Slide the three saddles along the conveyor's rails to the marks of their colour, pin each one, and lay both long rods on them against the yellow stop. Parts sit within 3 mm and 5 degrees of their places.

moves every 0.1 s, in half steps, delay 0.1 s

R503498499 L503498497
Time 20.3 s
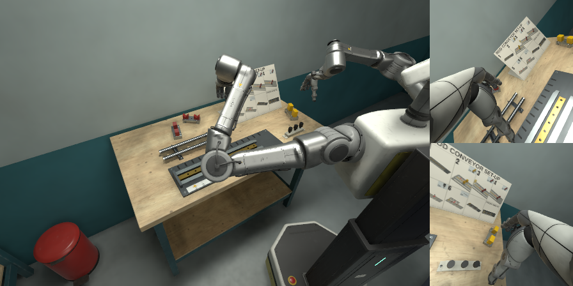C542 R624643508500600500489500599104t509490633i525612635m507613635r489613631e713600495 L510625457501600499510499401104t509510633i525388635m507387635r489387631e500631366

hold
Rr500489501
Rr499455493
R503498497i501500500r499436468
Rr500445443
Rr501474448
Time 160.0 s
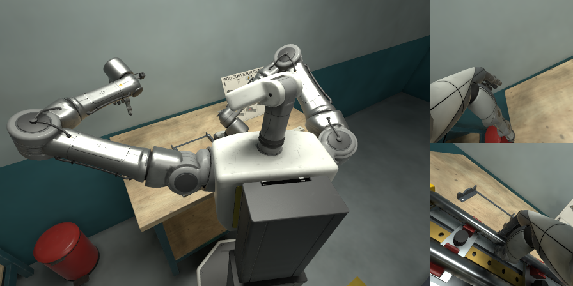C542 R504692448497600499449500586006t517538633i525561636m507559635r489563630e572581458 L396630458501600500565499424104t509510633i525388635m506387635r489387631e388586352

R503476497t499493500i500509499m500509500r500507500
R503456497t498489501i499513499m500513500r500510501
R506434496t498487501i500514499m500515500r500507500e518442476
R508418494500502500500t498489500i499511499m499512499r500510501
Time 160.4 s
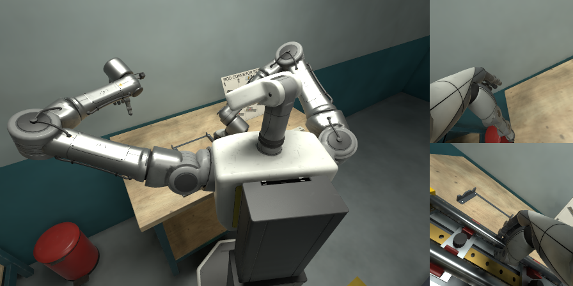C542 R504686448497600499449500586026t515529634i525572635m507571635r489572631e575574456 L396630458501600500565499424104t509510633i525388635m506387635r489387631e388586352

R517412493500504500500t499494500i500505500m500506500r500506500
R530414493501506498500t500499500i500500501r500503500
R550418489501512498500i500498501
R565424481501516498500t500502500m500499500
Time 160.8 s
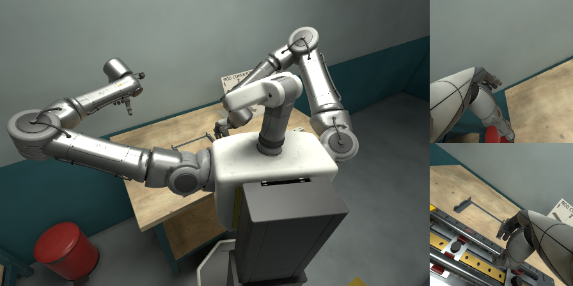C542 R508668447498600500452499588041t514522634i525579635m507579635r489579631e585559449 L396630458501600500565499424104t509510633i525388635m506387635r489387631e388586352

R579430477499520496500e567440456
R585436479499520496500e569446455
R569450482501518496500e558462464
R549468486501512496500e539478477
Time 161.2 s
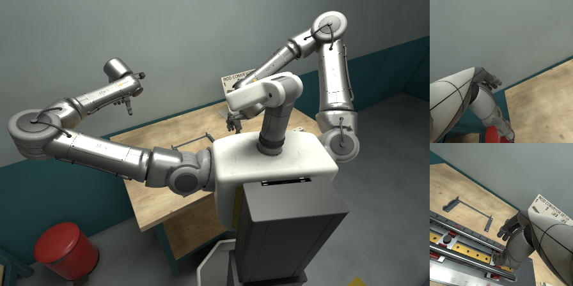C542 R522655443498600500463499593039t514523634i525578636m507578635r489579631e596550441 L396630458501600500565499424104t509510633i525388635m506387635r489387631e388586352

R524486491499506497500e519490487
hold
R503500499
hold
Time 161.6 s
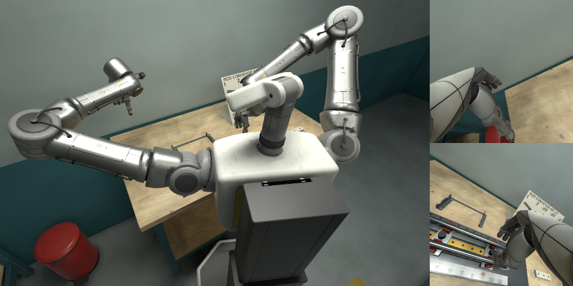C542 R528651442500600500468499595039t514523634i525578636m507578635r489579631e601547438 L396630458501600500565499424104t509510633i525388635m506387635r489387631e388586352

hold
hold
R503498499
hold
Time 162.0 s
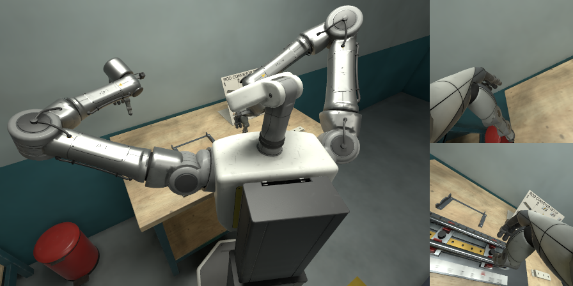C542 R528651442500600500468500595039t514523634i525578636m507578635r489579631e601547438 L396630458501600500565499424104t509510633i525388635m506387635r489387631e388586352

hold
hold
hold
hold
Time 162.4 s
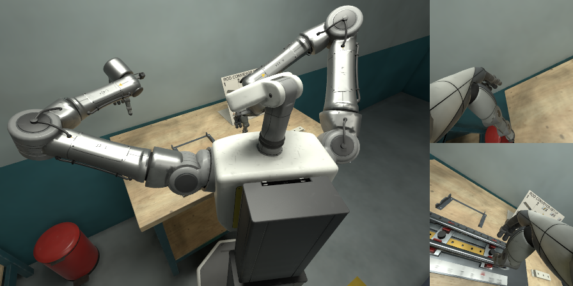C542 R528651442500600500468500595039t514523634i525578636m507578635r489579631e602547438 L396630458501600500565499424104t509510633i525388635m506387635r489387631e388586352

hold
hold
hold
hold
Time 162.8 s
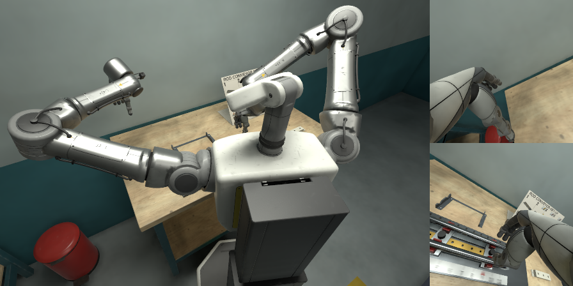C542 R528651442500600500468500595039t514523634i525578636m507578635r489579631e602547438 L396630458501600500565499424104t509510633i525388635m506387635r489387631e388586352

done
